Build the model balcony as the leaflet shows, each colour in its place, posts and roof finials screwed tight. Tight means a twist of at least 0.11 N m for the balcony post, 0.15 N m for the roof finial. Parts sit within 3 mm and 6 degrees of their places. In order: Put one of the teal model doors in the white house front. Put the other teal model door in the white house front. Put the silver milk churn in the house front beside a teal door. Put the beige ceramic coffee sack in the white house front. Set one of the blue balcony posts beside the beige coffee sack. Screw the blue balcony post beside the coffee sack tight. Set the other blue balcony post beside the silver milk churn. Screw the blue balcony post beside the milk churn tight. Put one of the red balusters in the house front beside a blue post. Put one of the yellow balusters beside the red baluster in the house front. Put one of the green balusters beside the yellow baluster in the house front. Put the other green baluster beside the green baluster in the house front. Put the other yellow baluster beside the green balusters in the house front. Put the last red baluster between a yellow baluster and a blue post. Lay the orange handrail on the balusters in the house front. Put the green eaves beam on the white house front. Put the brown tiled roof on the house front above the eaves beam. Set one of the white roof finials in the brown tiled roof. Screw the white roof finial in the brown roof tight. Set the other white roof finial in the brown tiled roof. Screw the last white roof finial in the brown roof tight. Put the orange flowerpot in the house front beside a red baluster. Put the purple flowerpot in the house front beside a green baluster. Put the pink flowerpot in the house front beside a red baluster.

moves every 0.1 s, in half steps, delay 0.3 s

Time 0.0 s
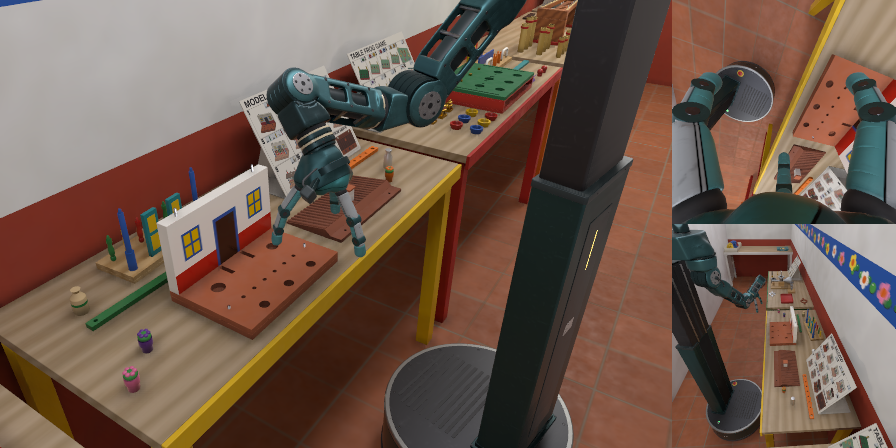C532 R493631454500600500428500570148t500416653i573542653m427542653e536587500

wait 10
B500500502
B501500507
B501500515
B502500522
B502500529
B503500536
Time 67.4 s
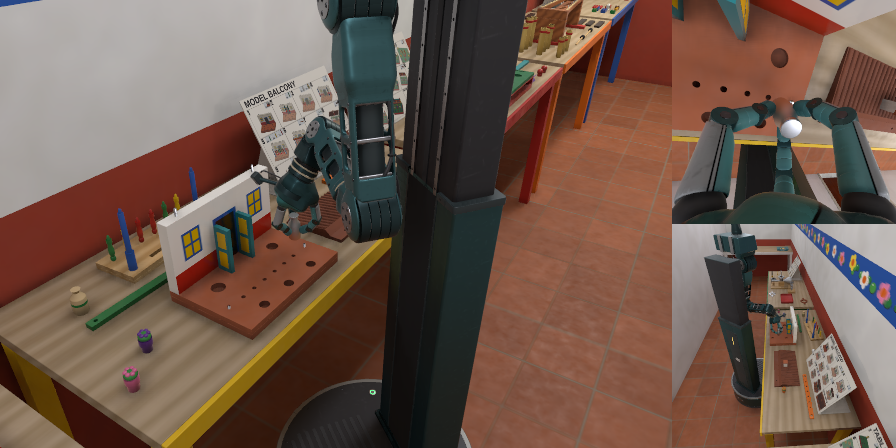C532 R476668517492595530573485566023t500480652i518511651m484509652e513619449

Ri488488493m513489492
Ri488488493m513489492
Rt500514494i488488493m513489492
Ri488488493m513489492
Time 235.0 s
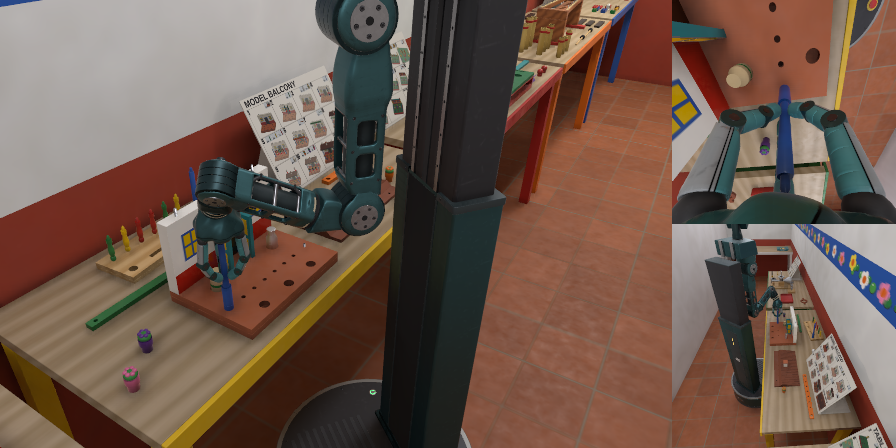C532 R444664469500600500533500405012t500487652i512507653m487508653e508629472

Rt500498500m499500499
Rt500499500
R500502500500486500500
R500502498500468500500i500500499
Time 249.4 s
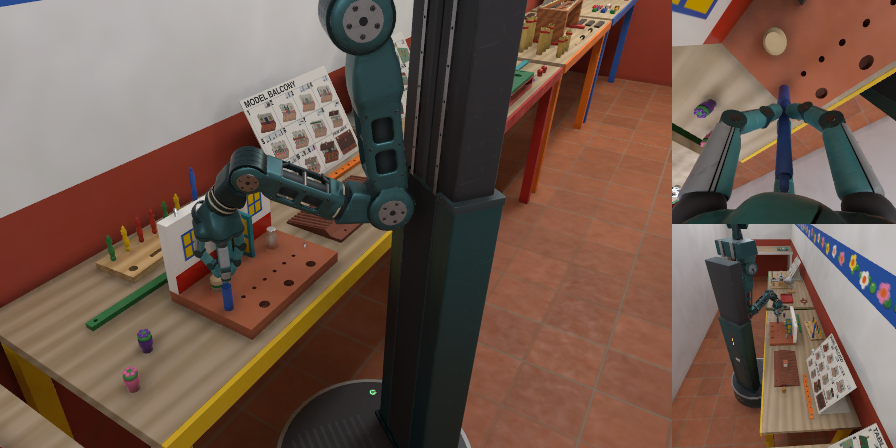C532 R444664469500600500597500474007t500488652i510506652m489506653e523628475

R498498500500548500500
R500500500500548500500
R500500500500546500500
R498500500500546498500
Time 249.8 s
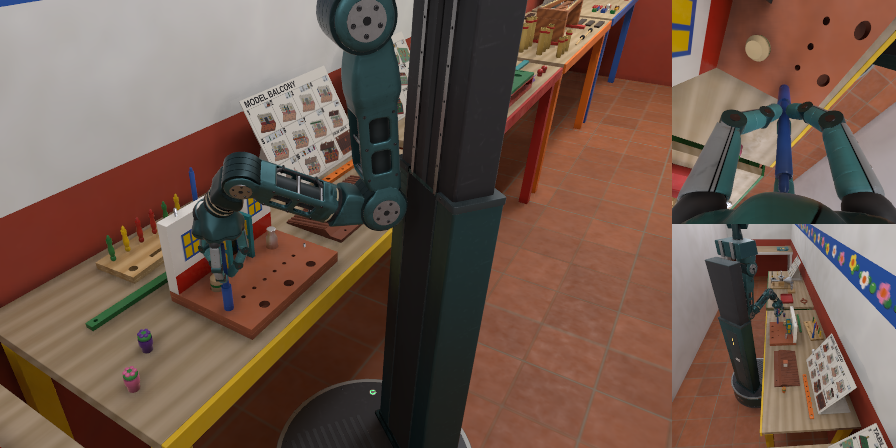C532 R444664469500600500582500442007t500488652i510506653m489506653e519628475

R498500500500546498500
R500500500502544500500
R500500500502538500500
R500500500500530498500
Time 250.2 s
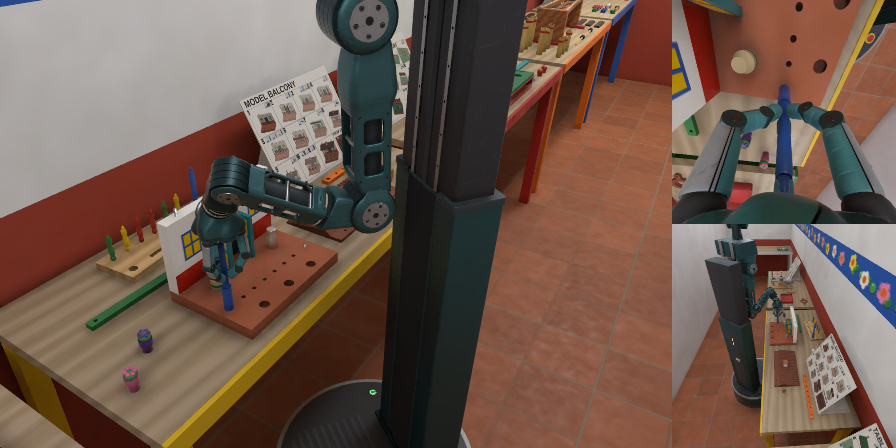C532 R444664469500600500556500417007t500488652i510506653m489506653e513629474

R498500500500518498500
hold
R500500500500500500500
hold
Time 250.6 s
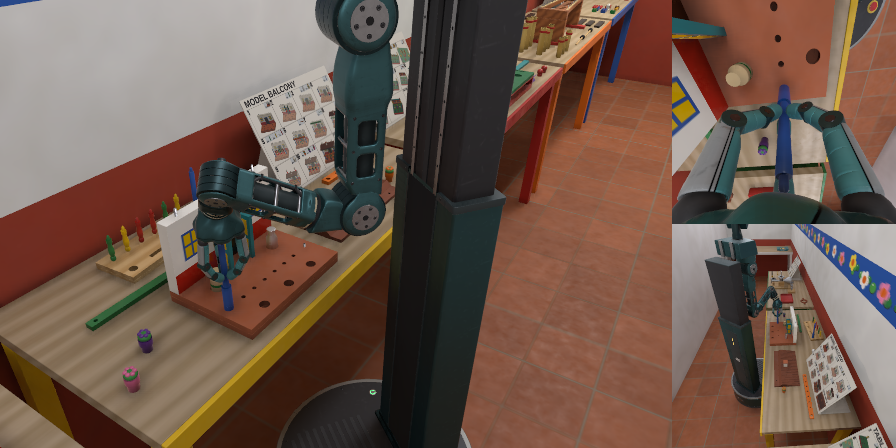C532 R444664469500600500533500406007t500488652i510506653m489506653e508629473

Rt500508497i489494494m511494494
Rt500503499i496498498m504498498
Rt500499500i501500500m499500500
Ri501501500m499501500
Rt500498500i501501500m499501500
Rt500498500i502501500m498501500
Rt500495500i505503500m496502500
hold
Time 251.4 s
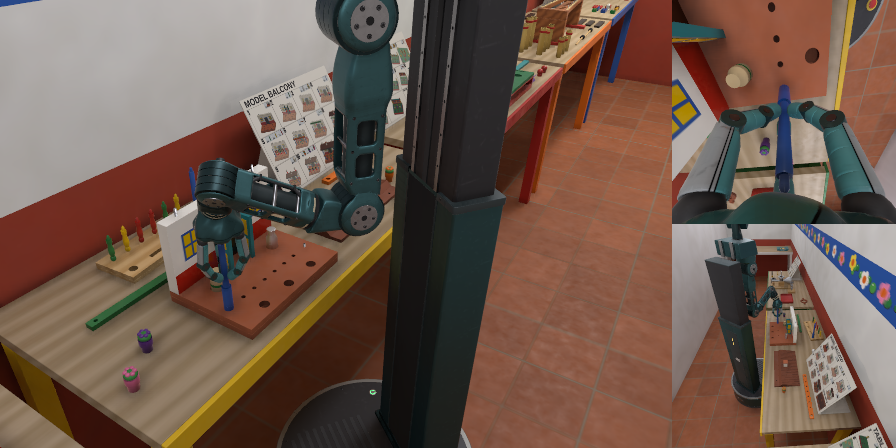C532 R444664469500600500532500405010t500487653i512507653m488507653e508629472

Ri503502500
hold
R500500500500496500500
R500500500500482500500
R500500500500466500500
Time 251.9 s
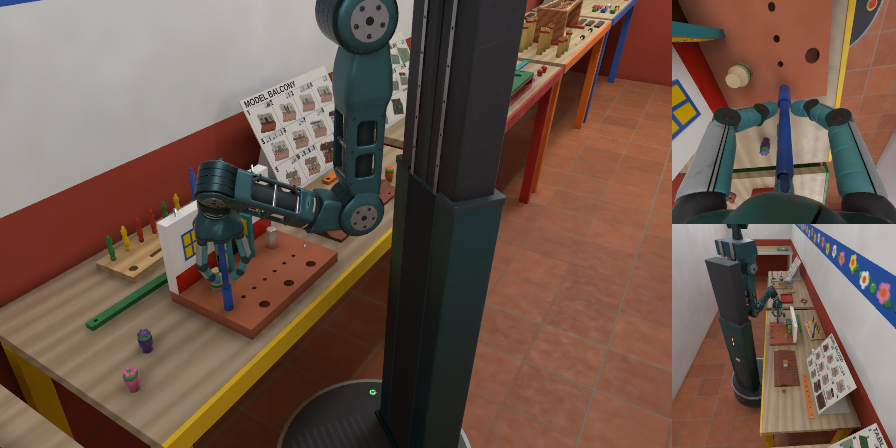C532 R444664469500600500532500405020t500482653i516509653m484509653e508629472

R500500500500448500500
R500498502500436500500
R500498502500432500500
R500500500498432502500
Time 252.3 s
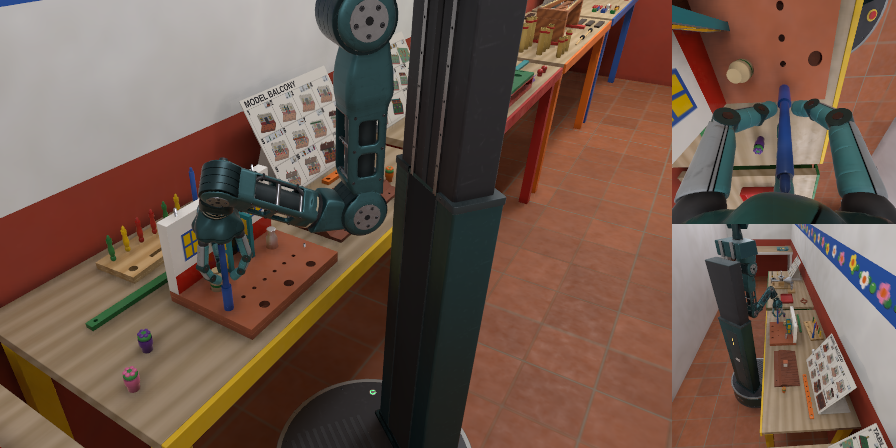C532 R444664469500600500541500409021t500482652i517510653m484510653e510629473

R500500498498432502500
R502500500500434500500
R502500500500444500500
R500500500500456502500
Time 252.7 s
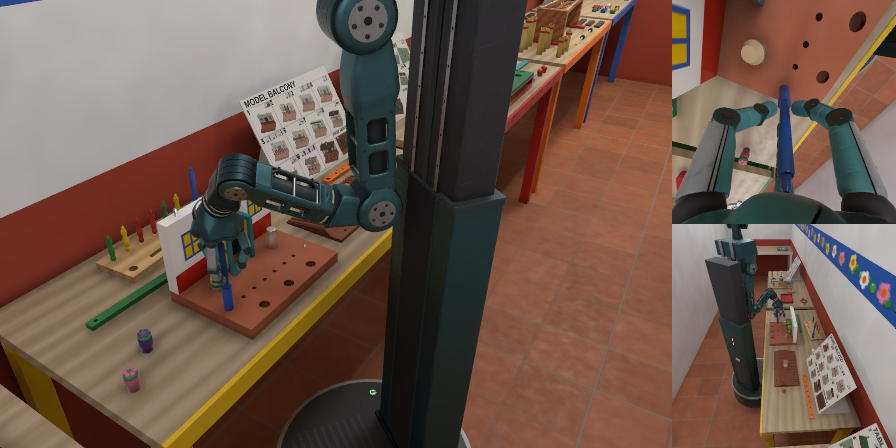C532 R444664469501600500582500443021t500482652i517510653m484510653e518628475

R500500500500474502500
hold
hold
Rt500503500i497498499m504498499
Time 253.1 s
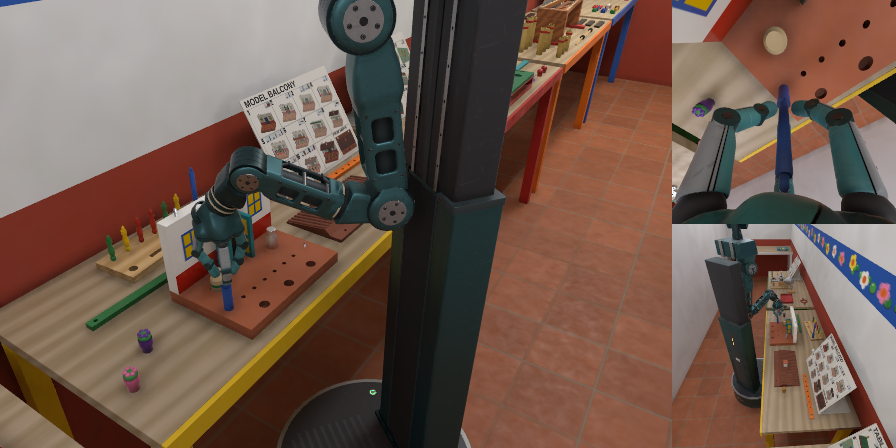C532 R444664468500600501598500479021t500482652i517510653m484510653e523628474

Rt500505500i495497499m506497499
Rt500505500
Rt500505500i496498500m504497500
Rt500505500i496498500m500500501
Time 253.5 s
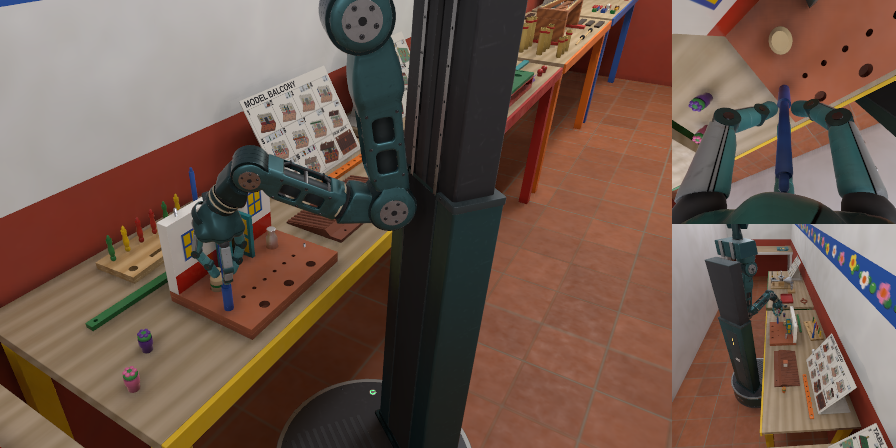C532 R444664469500600501599501486020t500482653i516509653m484509653e523627474

Rt500500499i496498500m499500500
Rt500504498i496498498m506497497
Rt500507496i492495495m511494494
R500500500t500509496i491495494m511493494
Rt500508496
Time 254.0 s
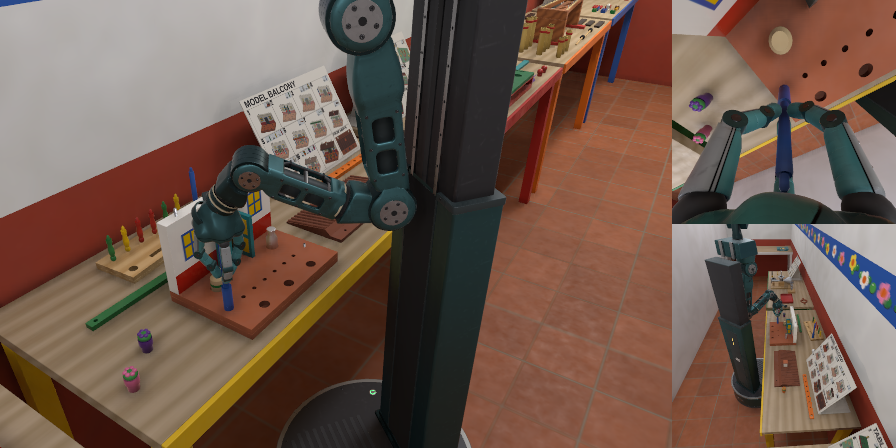C532 R444664469500600501599501486010t500487653i511506653m487507653e523627474

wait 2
R500498500500512500500
R500500500500526500500
R500500500500536500500
R500500500500542500500
R500500500500546500500
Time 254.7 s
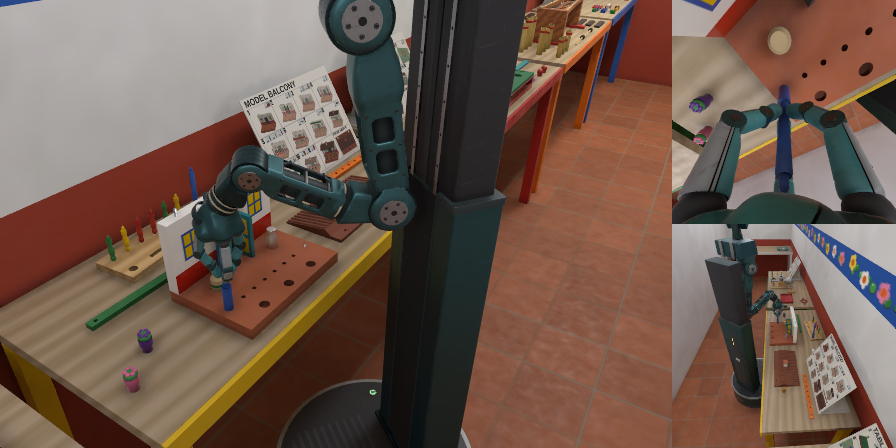C532 R444664469500600500598500482008t500488652i511506652m489506652e523627474

R500500500500546498500
R500500500500546498500
R500500500500548500500
R500500500500548500500
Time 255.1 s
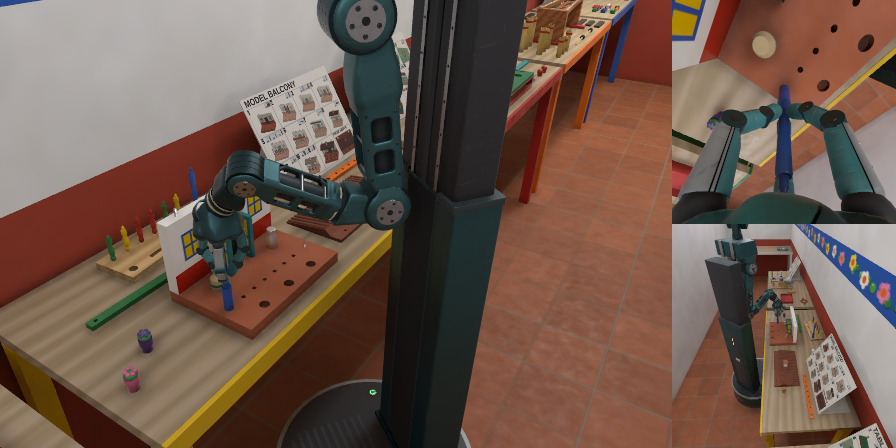C532 R444664469500600500591500458008t500488652i511506652m489506652e520628475

R500500500500546500500
R500500500502546498500
R500498500502544498500
R498498500500538500500
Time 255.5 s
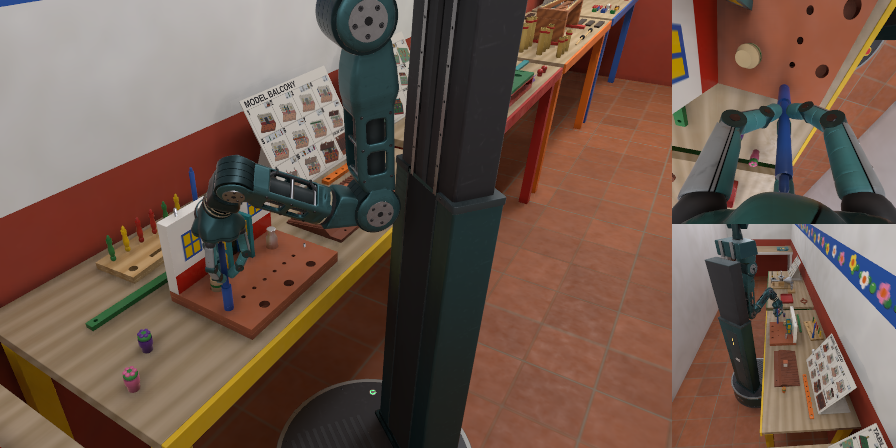C532 R444664469500600500567500425008t500488652i511506652m489506652e515629475

R500500500500530500500
R500498502500516500500
hold
hold
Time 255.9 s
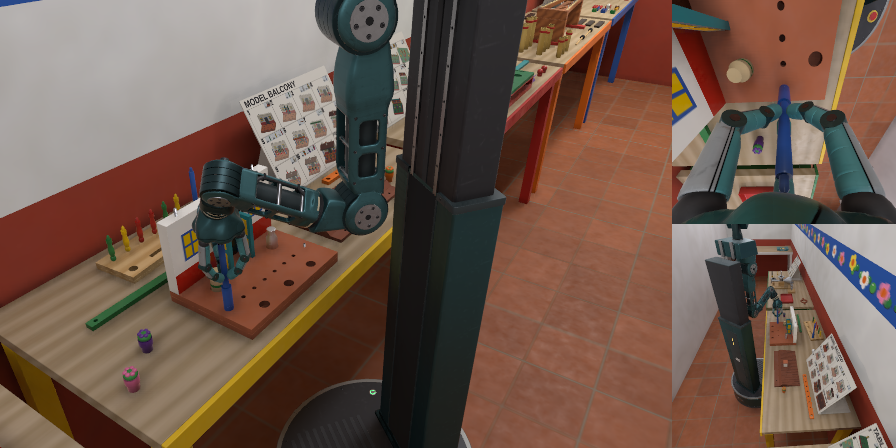C532 R444664469500600500539500408008t500488652i511506652m489506652e509629473

Rt500506497i493496496m508495495
Rt500502499i498499499m503498499
Rt500499500i501500500m499500500
R500500500t500499500i501501500m499501500
R500500500t500498500i501501500m498501500
Rt500497500i502501500
Rt500496500i503502500m497502500
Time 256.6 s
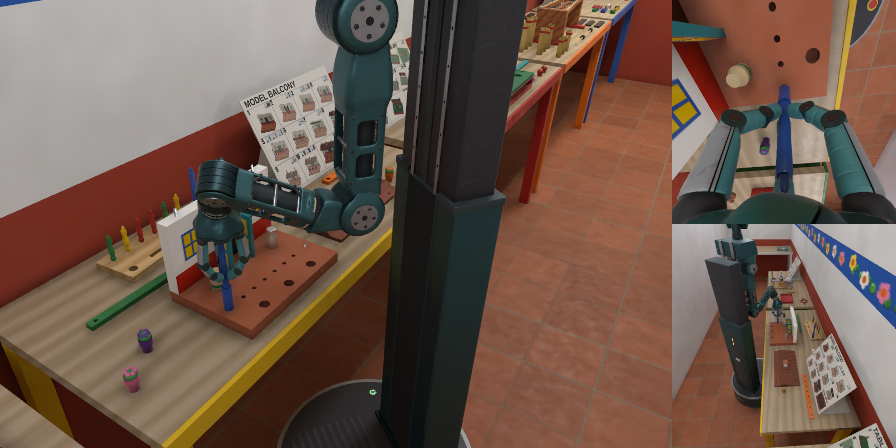C532 R444664469500600500533500405010t500487652i512507652m488507653e508629472

Rt500496500
hold
hold
R500500500500498500500
R500500500500484500500
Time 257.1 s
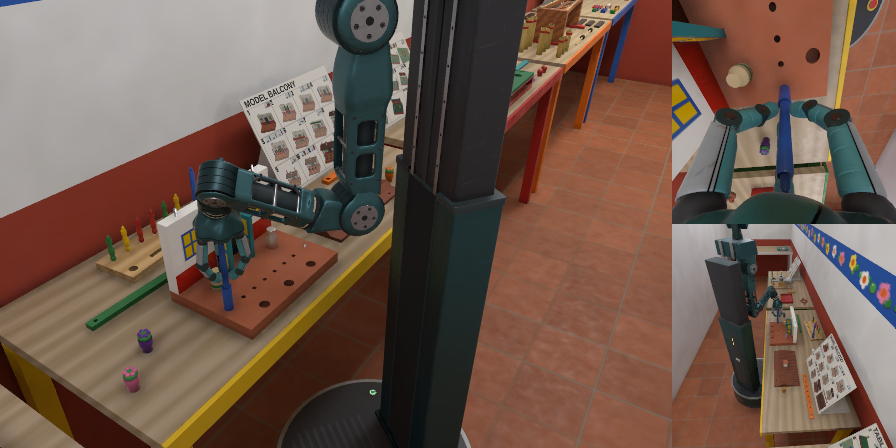C532 R444664469500600500533500405017t500483652i515509652m485509653e508629472

R500500500500466500500
R500500500500448500500i501500500
R500500500500436500500
R502500500500432500500
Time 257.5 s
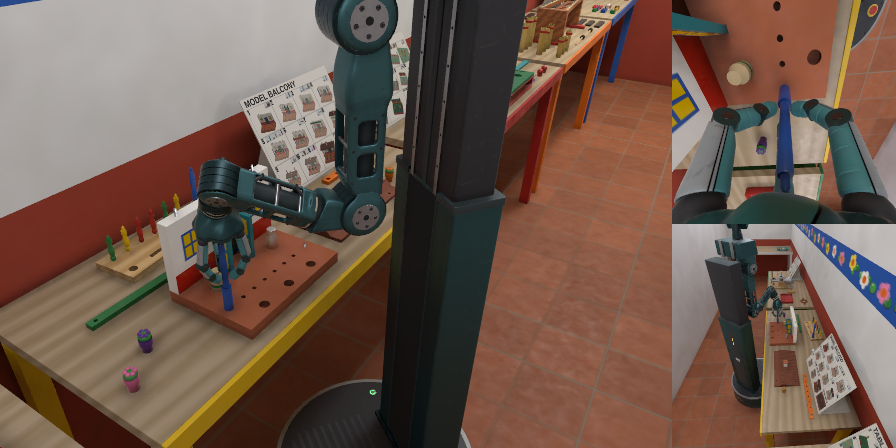C532 R444664469500600500541500409020t500482652i516509652m484509653e509629473

R500500500500432500500
R500500500500432500500
R500500500498432502500
R500500500498442502500
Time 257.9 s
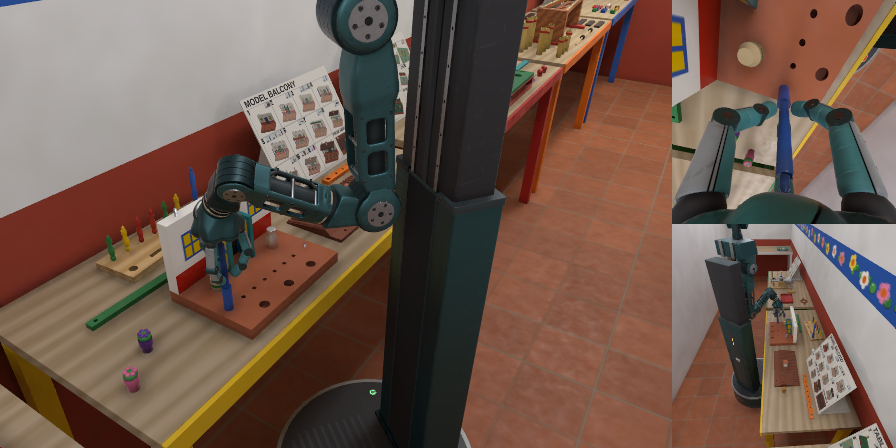C532 R444664469501600501578500438020t500482652i516509652m484509653e516629475

R500500500500456502500
R500500500500476500500
hold
hold
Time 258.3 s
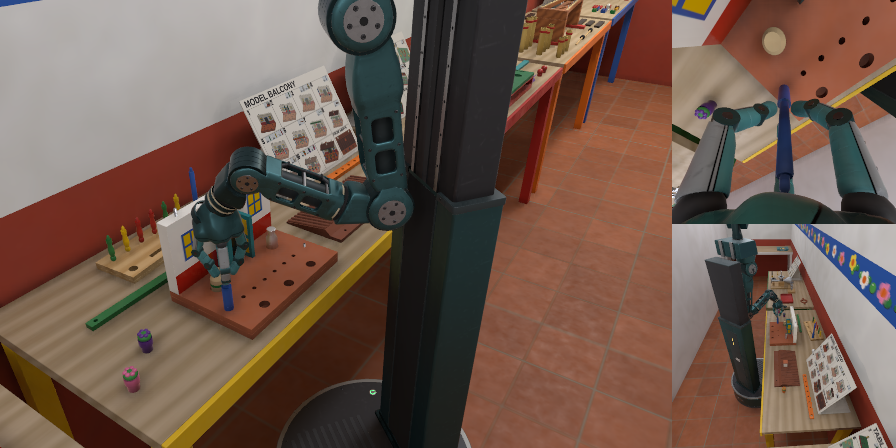C532 R444664469500600500598500479020t500482652i516509652m484509653e522628475

Rt500503500i498499500m503498500
Rt500505500i496498500m505497500
hold
Rt500505500i496497500m505497499
Rt500505500i496497500m501499499
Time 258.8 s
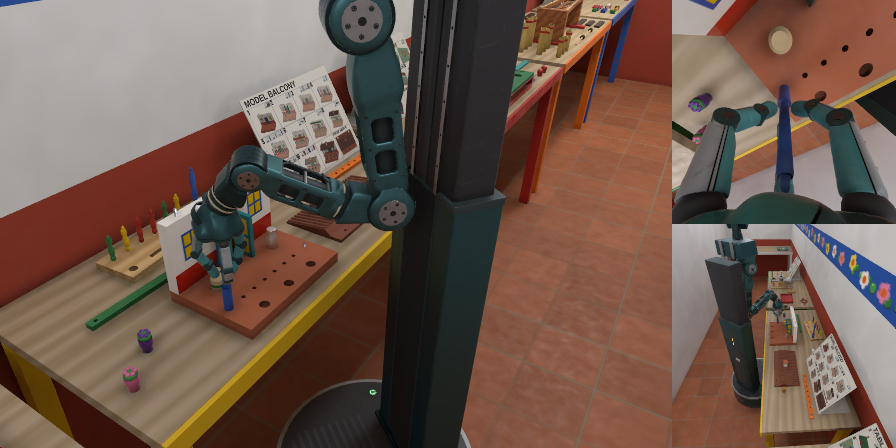C532 R444664469500600500599500486019t500482652i516509652m485509653e523628474

Rt500500499i496497500
Rt500502499i497498498m505497498
Rt500506497i492496495m510494495
R500500500t500509496i491495494m512493494
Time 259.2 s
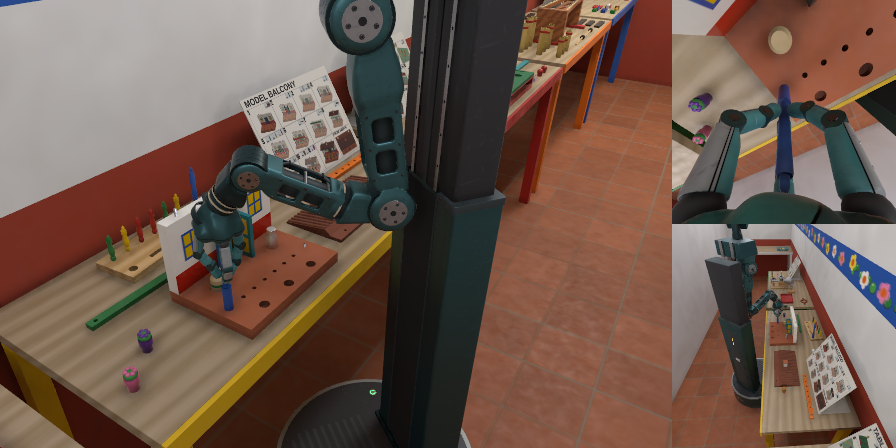C532 R444664468500600500599500486010t500487653i512507653m488507653e523628474

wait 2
R500498502500512500500
R500498502500524500500
R500500502500536500500
R500498500500544500500
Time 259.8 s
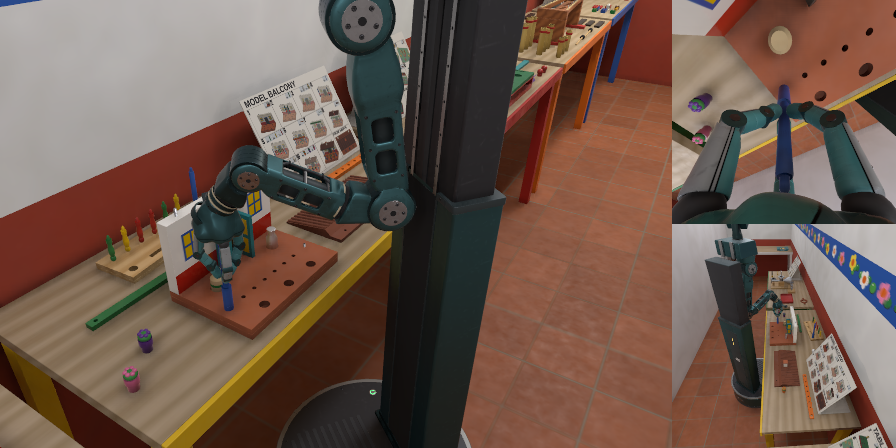C532 R444664469500600500599500486008t500488652i511506652m489506653e523628474

R500498502500546500500
R498498502500546500500
R500498500502546500500
R500498500502546500500t500509496i489494494m513492493
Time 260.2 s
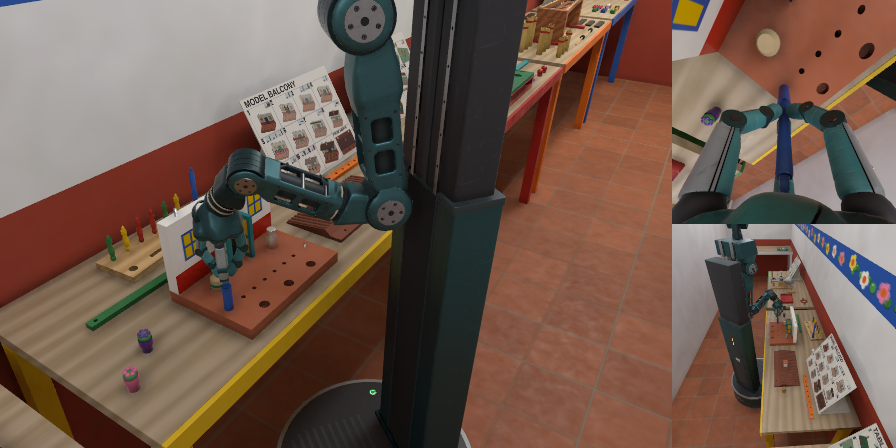C532 R444664469500600500594500465008t500488652i511506652m489506653e521628475

R500498502500546500500t500509495i488494493m513492492
R500498500500548500500m513492492
R500498500500546498500t500510495i488493493m514491492
R500498500500544498500i487493492m514491491
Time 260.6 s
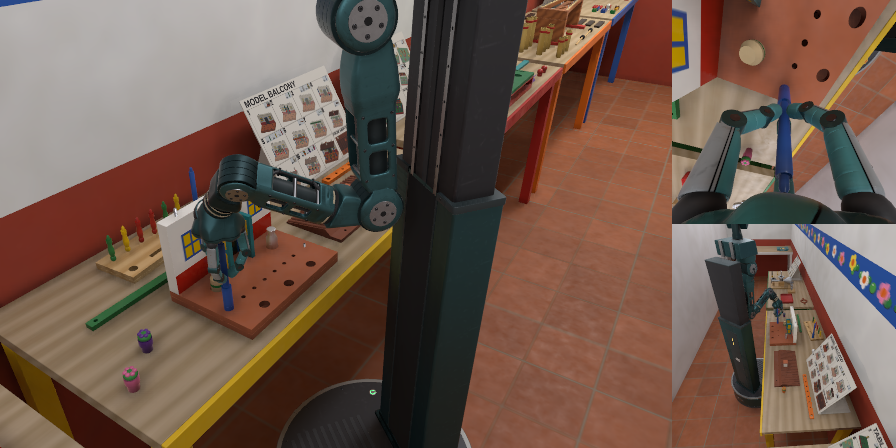C532 R444664469500600500573500432008t500488652i511506652m489506653e516629475

R500498500500538500500m514491491
R500498500500530500500m514491491
R500498500500516498500
Rt500509496i489494494m512492493
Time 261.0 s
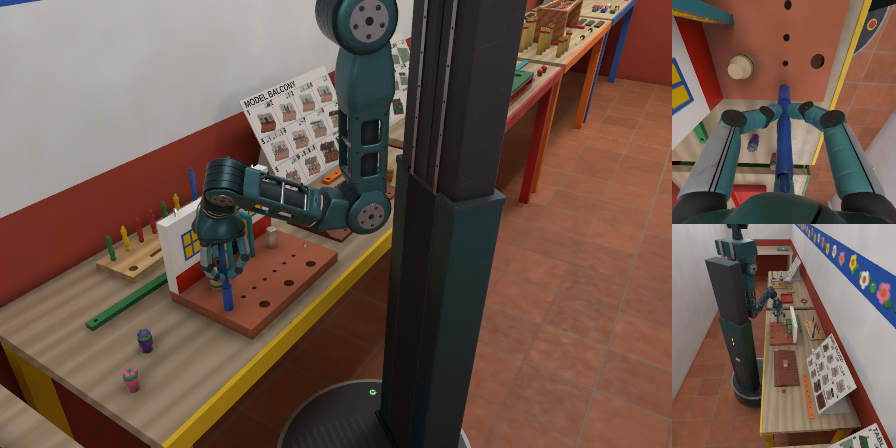C532 R444664469500600500545500411007t500488652i511506652m489506653e510629473

Rt500507496i491495495m510493494
R500498500500500500500m510493494
Rt500505498i493496497m508495496
Rt500502500i498499499m503498499
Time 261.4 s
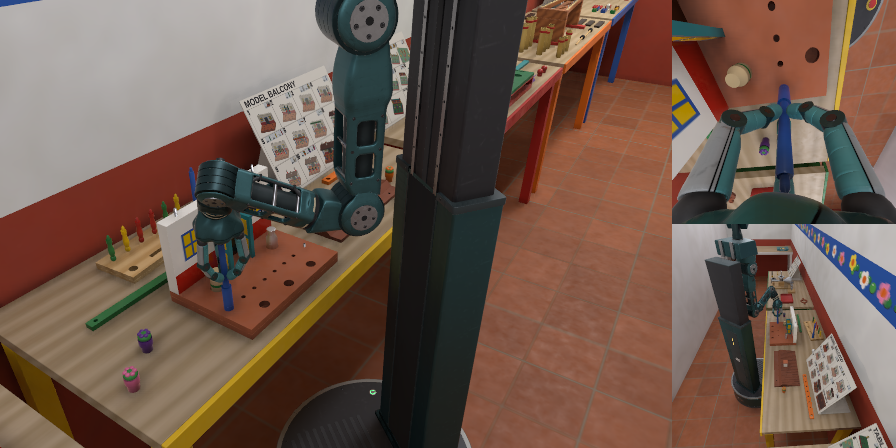C532 R444664469500600500533500405007t500488652i511506652m489506653e508629472

Rt500499500i501500500m499500500
hold
Rt500498499i501501499m499501499
Rt500498499i502501499m498501499
Rt500495500i504502500m495503500
Rm496502500
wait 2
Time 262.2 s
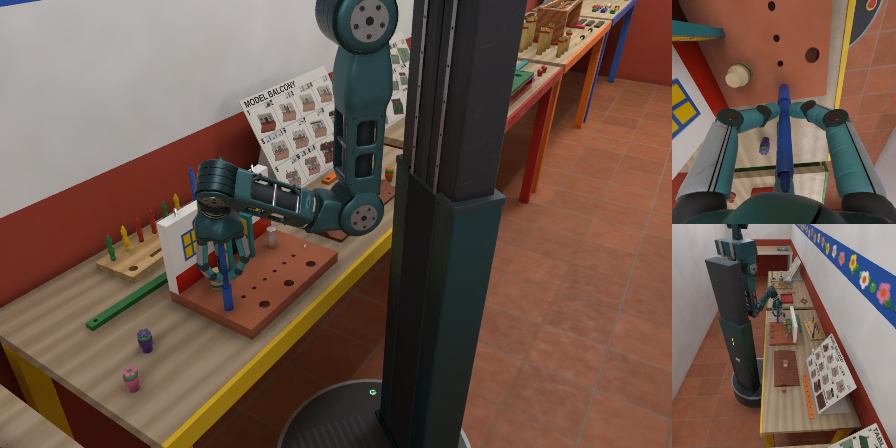C532 R444664469500600500533500405013t500485652i513508652m487507652e508629472

R500500500500498500500
R500500502500484500500
R500500502500466500500
R500500500500448500500
R500500500500436500500
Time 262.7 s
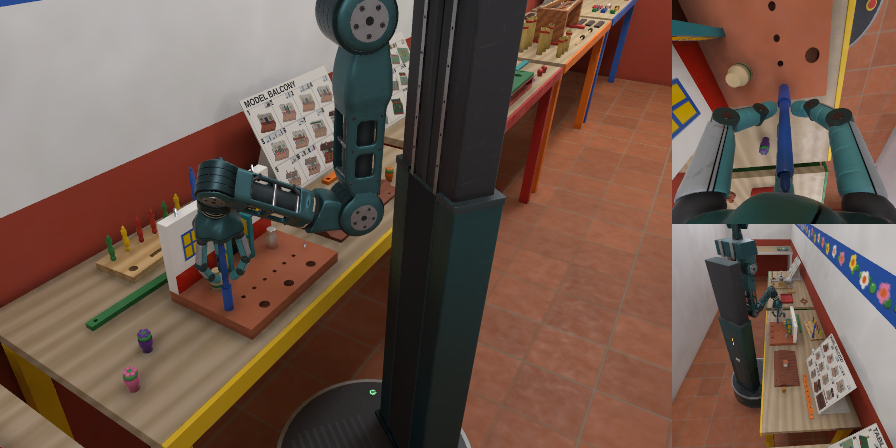C532 R444664469500600500533500405021t500481652i516509652m484509653e508629472

R502500500500432502500
R500500500500430502500
R500500500500432502500
R500500498500434500500
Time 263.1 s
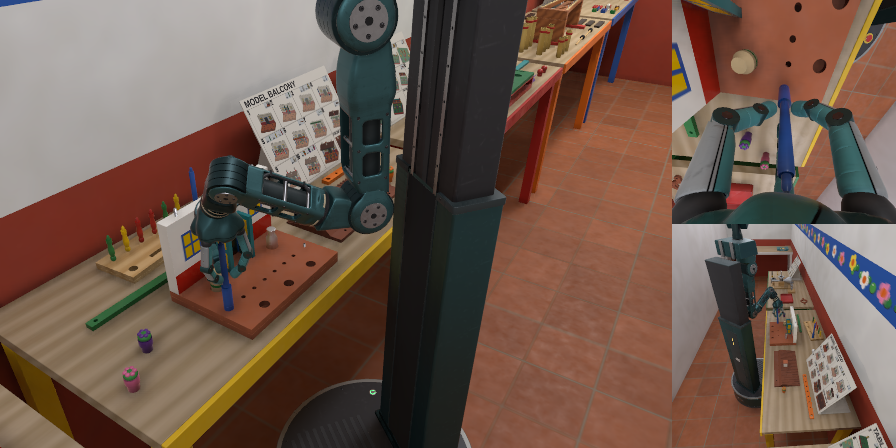C532 R444664469501600500559499419021t500481652i516509652m484509653e513629474

R500498500500442500500
R500500500498456502500
R500500500498476502500
R500500500500492500500
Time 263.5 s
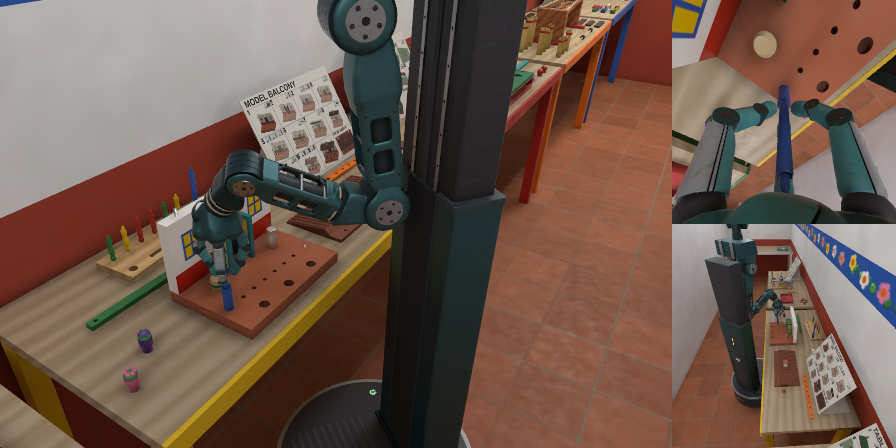C532 R444664468501600501594500465021t500481652i516509652m484509653e521628475

hold
Rt500503500i498499500m503499500
Rt500505500i496497500m504497500
hold
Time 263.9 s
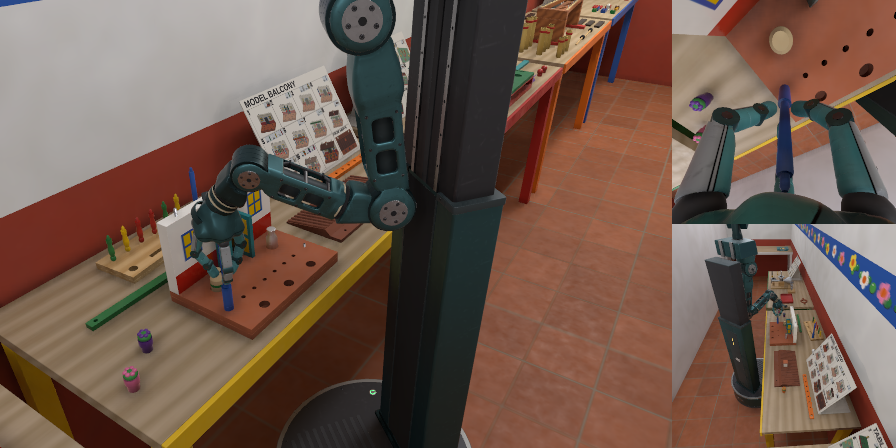C532 R444664468500600500599500486021t500481652i516509652m484509653e523628474

Rt500505500i495497500m505497500
Rt500505500i495497500m505497500
Rt500505500i499500500m503499500
Rt500502498i495497497m505497497
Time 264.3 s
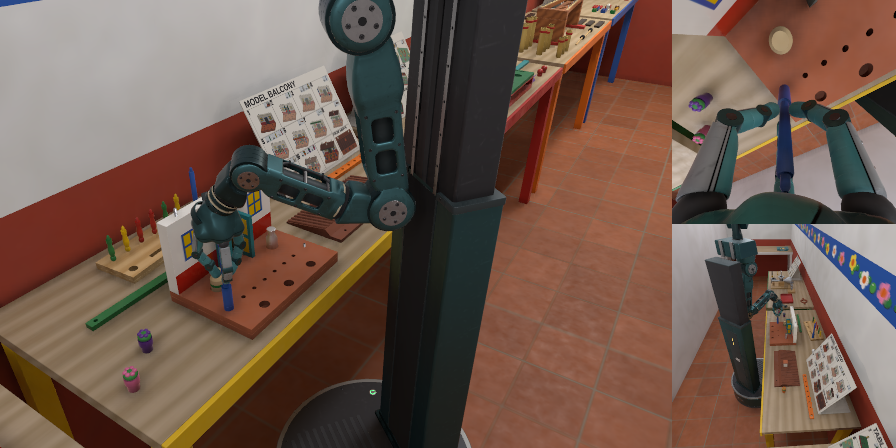C532 R444664468500600500599500486013t500485652i513508653m487508653e523628474

Rt500506496i490494494m510494494
Rt500510494i485491491m514492491
Rm514492491
hold
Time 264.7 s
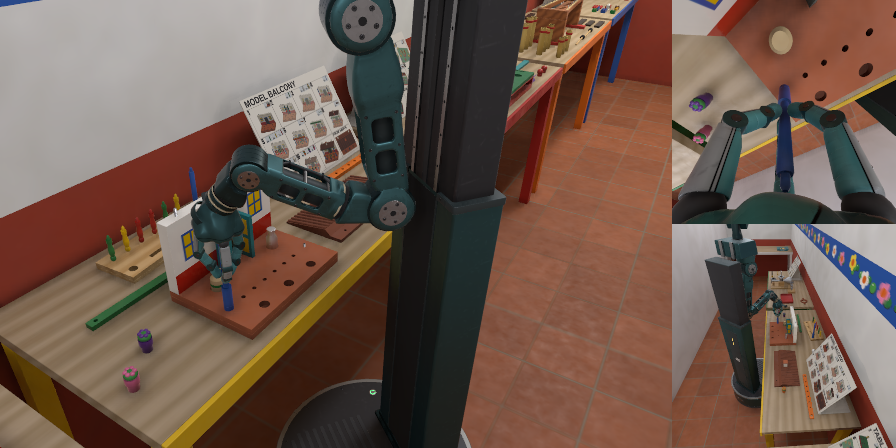C532 R444664468500600500599500486009t500488653i512507653m489507653e523628474

hold
R500498502500512500500
R500498502500524500500
R500498502500536500500
R500498500500544500500
R500498500500546500500
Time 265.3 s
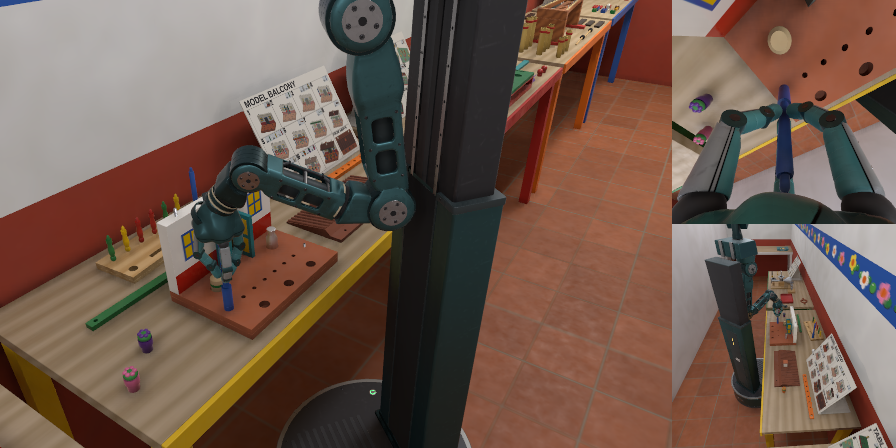C532 R444664469500600500598500482007t500488652i511506652m489506652e523628474

R500498502500546500500
R500498500500548500500
R502498500502548500500
R500498500500546500500
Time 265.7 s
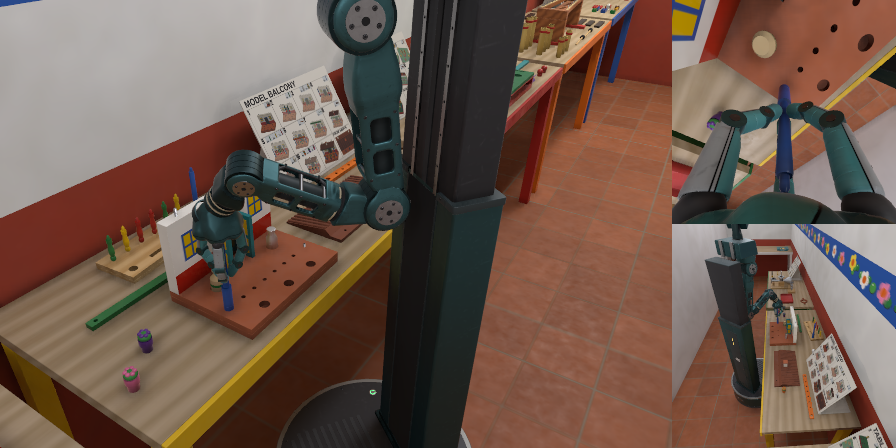C532 R444664469500600500589500454007t500488652i511506652m489506652e520628475

R500498500500546498500
R500498500500546498500
R500498500500544500500
R500498500500538500500
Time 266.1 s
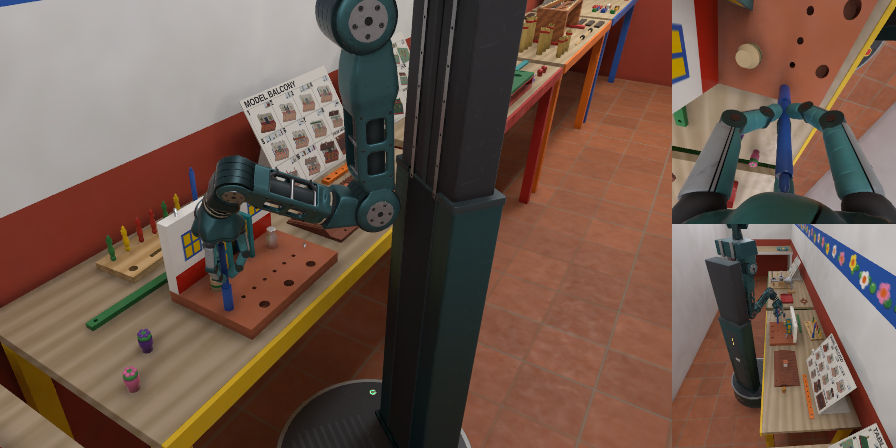C532 R444664469500600500567500425007t500489652i511506652m489506652e515629475

R500498500500530500500
R500498500500516498500
hold
hold
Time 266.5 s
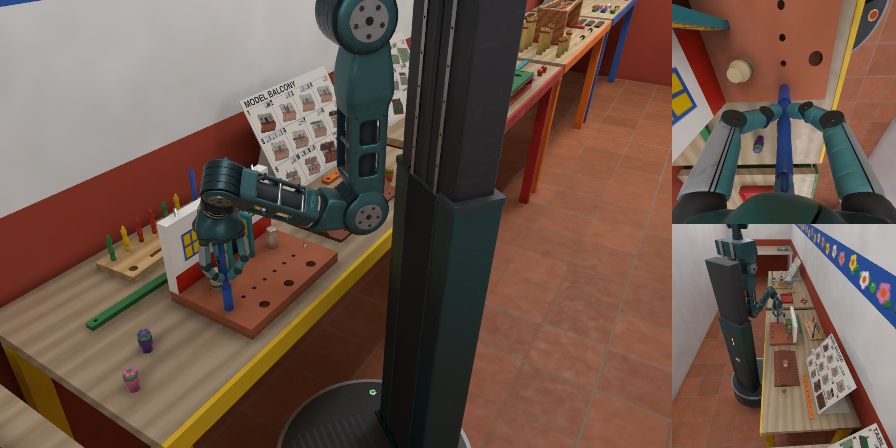C532 R444664469500600500539500408007t500488652i511506652m489506652e509629473

hold
hold
hold
hold
hold
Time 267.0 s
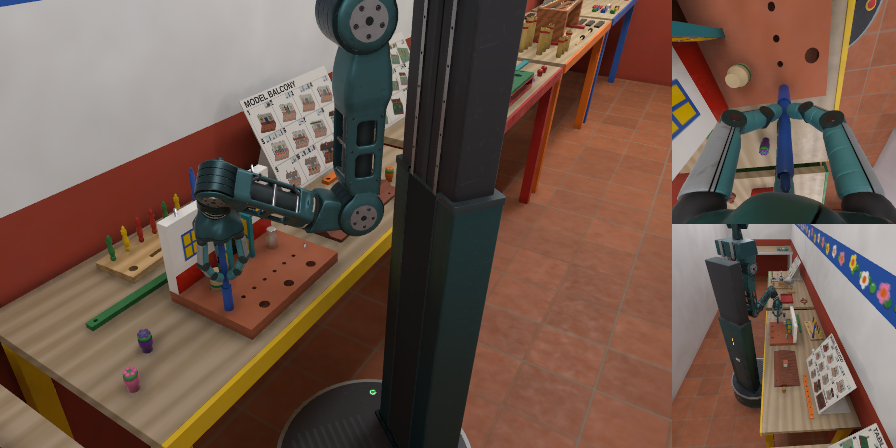C532 R444664469501600500533500405009t500488652i511506653m489506653e508629472

Rt500505497i493496496m507496496
Rt500499500i499500500m501500500
Ri501500500m499500500
Rt500499500i501501500m499501500
Rt500498500i502501500m498501500
Rt500497499i502501499m498501499
Rt500495500i504502500m496502500
Ri503502500m497502500
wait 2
R500500500500492500500
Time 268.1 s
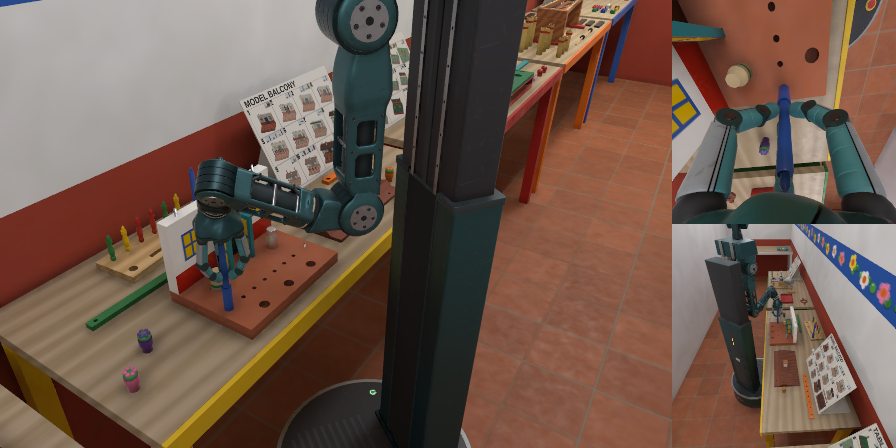C532 R444664469501600500532500405014t500485652i513508652m486508652e508629472

R500500500500474500500
R500500500500456500500
R500500502500442502500
R500498502500434502500
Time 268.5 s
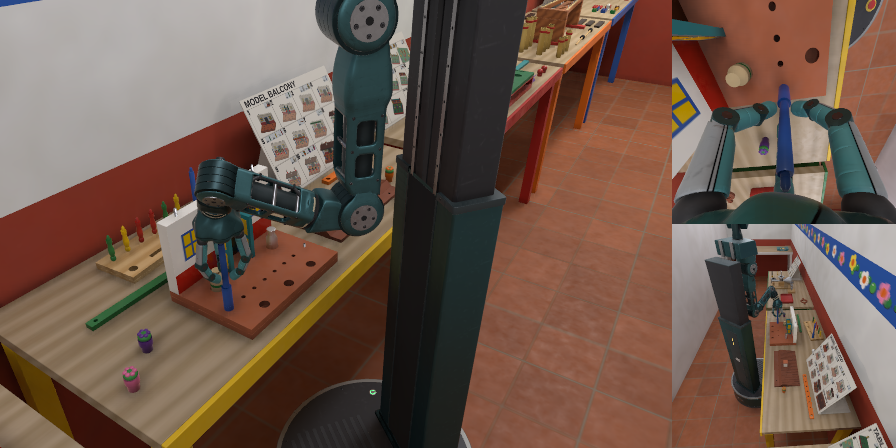C532 R444664469501600500535500406021t500481652i516509653m484509653e508629472

R502498500500432500500
R502500500500432500500
R500502500500430502500
R500500500500438502500
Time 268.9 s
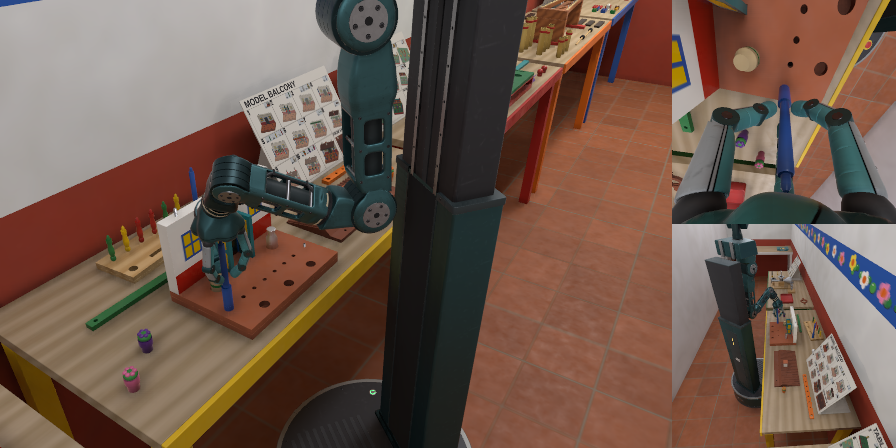C532 R444664469500600500569500428021t500481652i516509653m484509653e515629475

R500500500500448500500
R500500502498466500500
R500500502498486502500
R500500500
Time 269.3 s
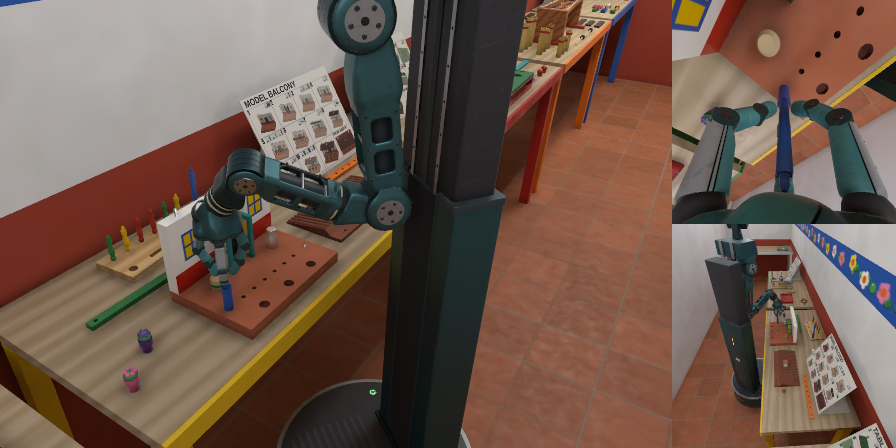C532 R444664469500600501596500470021t500481652i516509653m484509653e522628475

R500500500500500500500
R500500500t500505500i495497500m505497500
hold
Rt500505500i495497499
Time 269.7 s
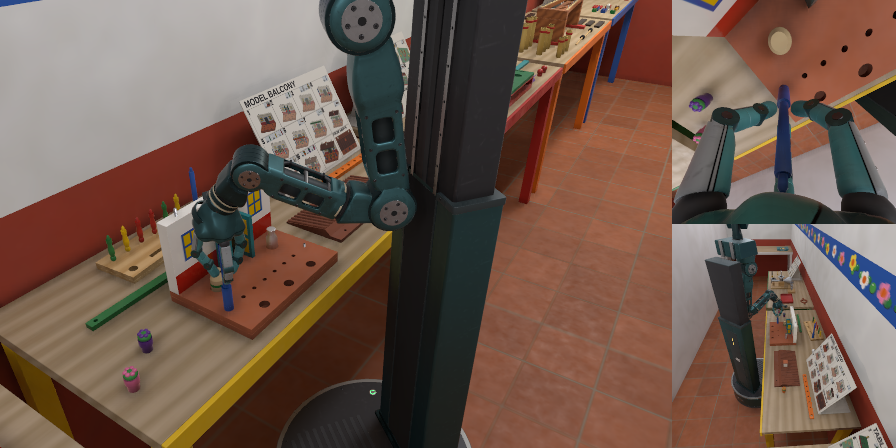C532 R444664469500600500599500486021t500481652i516509653m484509653e524627474

Rt500505500i495497499m505497499
Rt500505500i495497499m501499499
Rt500503498i496497498m506497497
Rt500510494i486492491m516491491
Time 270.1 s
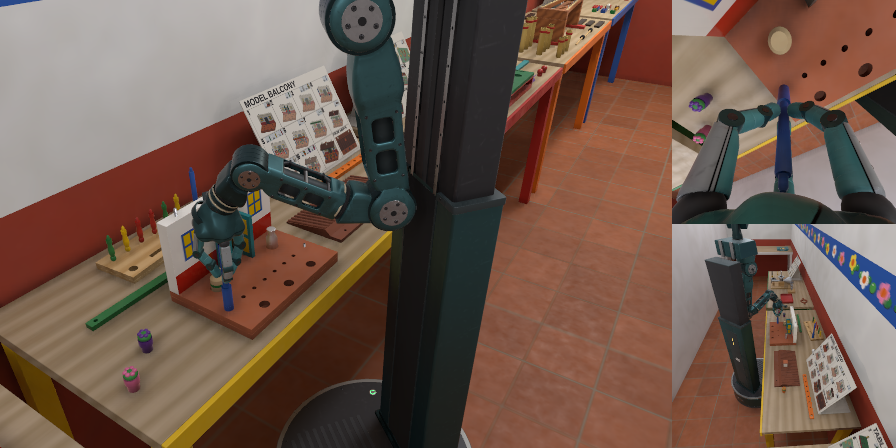C532 R444664469500600500599500486011t500486652i512507653m487507653e523627474

R500500500t500515491i481489486m521488486
Rt500514492i482490487m520489487
Ri482490488
hold
hold
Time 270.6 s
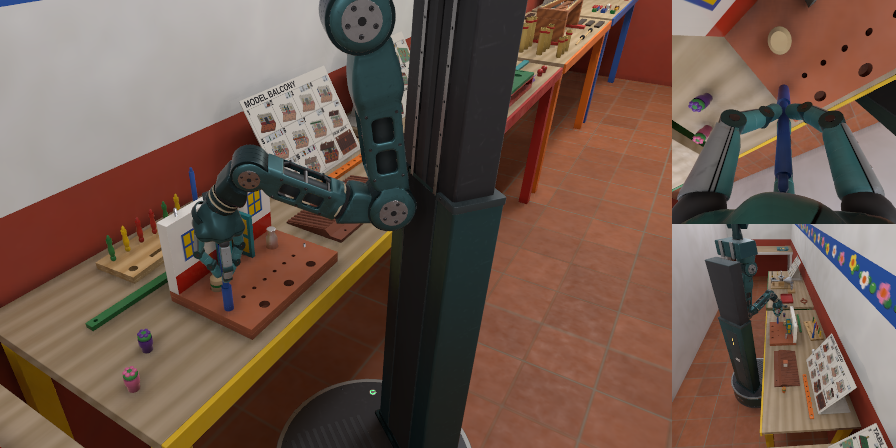C532 R444664469500600500599500486007t500488652i510506652m489506652e523627474

R500498500500506500500
R500498500500512500500
R500498500500516500500
R500498500500516500500
R500498500500516500500
R500498500500516500500
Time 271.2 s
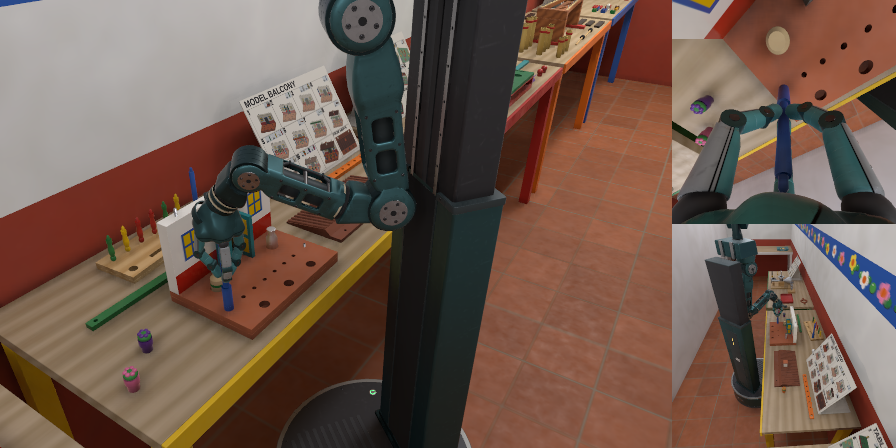C532 R444664469500600500598500481007t500488652i510506652m489506652e523628474

R500498500500516500500
R500498500502516500500
R500498498502516500500
R500498498500518500500t500515491i480489486m521487485
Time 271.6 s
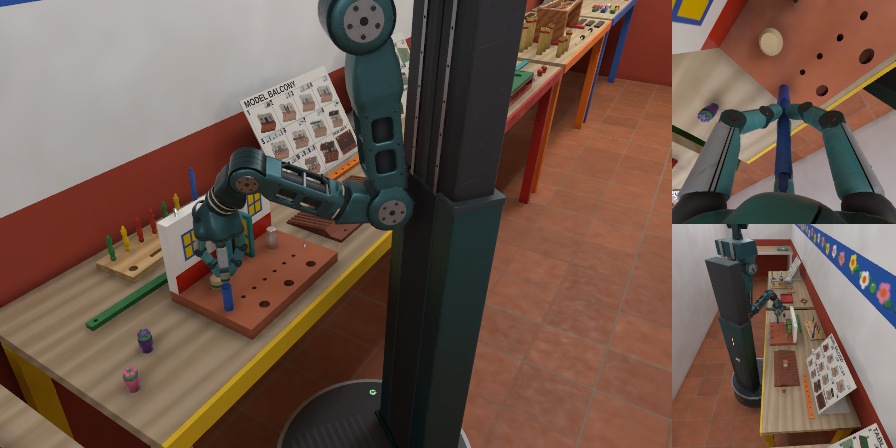C532 R444664469500600500596500471007t500488652i510506652m489506652e522628475

R500498500500518500500t500517490i478487484m523486483
R500498500500516500500t500519488i476486481m526485481
R500498498500510500500
R500498500500508500500
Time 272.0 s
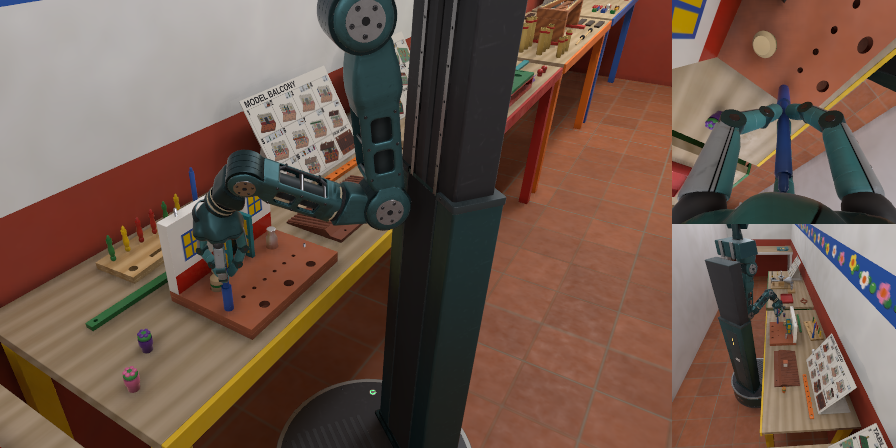C532 R444664469500600501591500459007t500488652i510506652m489506652e521628475

R500496500500506500500i476486482
R500496500500506500500
R500498500500506500500
R500498500500506500500
